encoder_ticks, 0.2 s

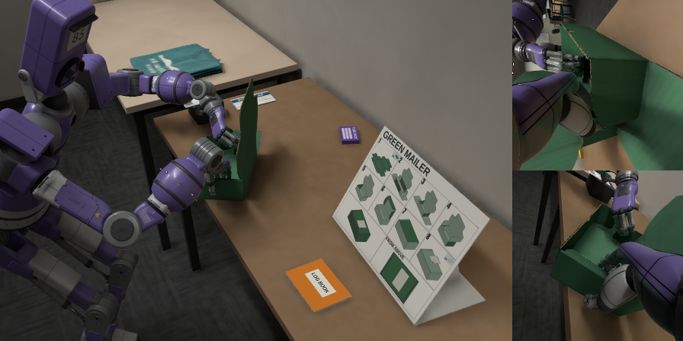R joints 83 9 -45 88 67 -87 -35, 502 74 824, -1 0 -100, -1 100 0, 62, tips 21 29 124, 21 106 124, 4 107 125, -13 107 122. L joints 35 67 -6 108 99 -46 -106, 529 314 827, 75 1 -66, 5 100 8, 0, tips 15 -39 124, 21 -52 126, 5 -50 124, -12 -48 121. Torso joints 329. Base. Camera 900 -1226 1818, -17 80 -57, 99 16 -7
2993,2155,1539,3048,2809,1057,1652,62,21,29,124,21,106,124,4,107,125,-13,107,122,2444,2813,1982,3272,3171,1522,842,0,15,-39,124,21,-52,126,5,-50,124,-12,-48,121,329,0,0,2048

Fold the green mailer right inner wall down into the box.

2994,2155,1538,3046,2807,1056,1653,68,20,28,124,21,107,124,4,108,125,-13,99,123,2447,2812,1979,3271,3169,1520,842,0,14,-70,108,18,-24,110,5,-46,122,-12,-46,120,328,0,0,2048
